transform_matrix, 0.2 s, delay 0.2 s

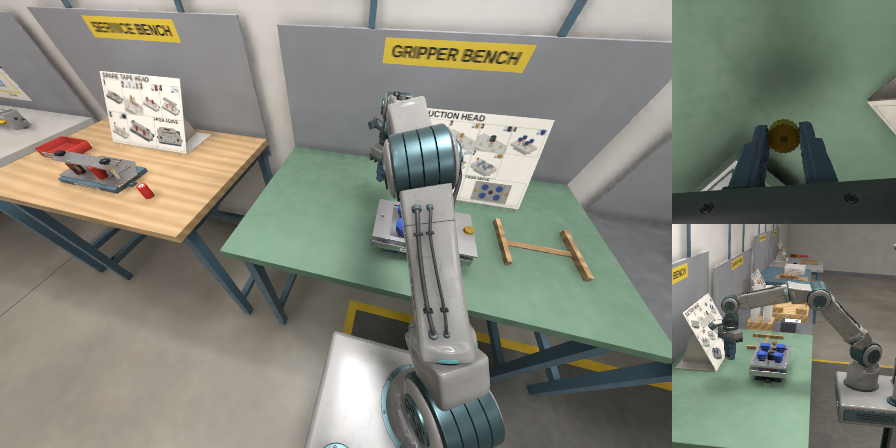R 648 169 121, 0 0 -100, 78 -63 0, 25. Base. Head 14 49. Camera 0 170 588, 64 16 -75, 25 -97 0
matrix: 0.631 0.776 -0.001 0.648 0.776 -0.631 0.000 0.169 -0.001 -0.001 -1.000 0.121; gripper: 0.025
base: 0.000 0.000 0.000
head: 0.251 0.852

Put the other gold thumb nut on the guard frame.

matrix: 0.381 0.925 0.001 0.621 0.925 -0.381 0.001 0.166 0.002 0.001 -1.000 0.130; gripper: 0.000
head: 0.249 0.851
